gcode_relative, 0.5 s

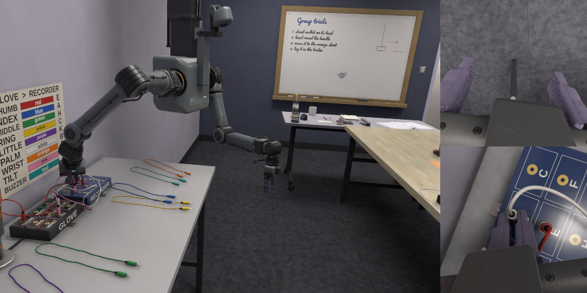R -192 -585 862, -42 38 -82, 67 74 0, 10. L 488 48 745, 0 0 -100, 0 -100 0, 94. Base. Camera 880 -1548 1436, -38 88 -29, 91 41 5

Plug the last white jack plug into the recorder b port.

T1 G91 G1 X-2.5 Y-0.9 Z2.8 A-0.3 B0.6 C0.1 S24.0
